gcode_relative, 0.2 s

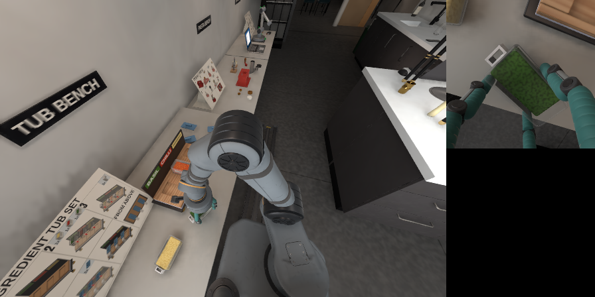R 171 329 75, 0 0 -100, 46 89 0, 81. Base. Camera 12 189 781, 59 18 -79, 29 -96 0

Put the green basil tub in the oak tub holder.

G91 G1 X8.6 Y12.7 Z18.1 A-0.4 B0.0 C12.9 S70.4
